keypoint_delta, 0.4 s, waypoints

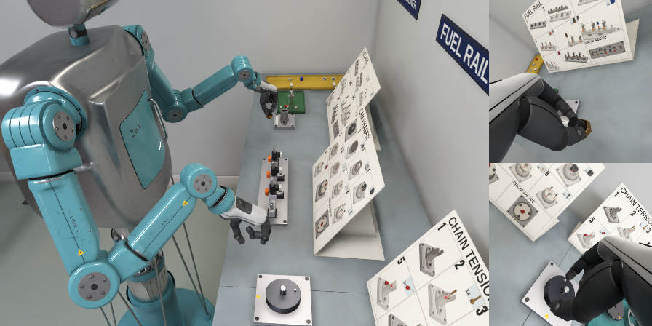R -20 682 627, 0 100 0, 100 0 -9, 22, tips 15 21 124, 15 73 125, 6 43 74. L 54 677 1273, 1 100 0, -75 0 -66, 4, tips 15 -35 124, 15 -63 125, 7 -45 62. Base. Camera 1704, -3 58 81, 100 6 0

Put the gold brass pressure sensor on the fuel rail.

R500500500496500500505500499t500500500i500500500m500500500 L510511413503501504497501498t502485495i502514495m500500500 B500500500
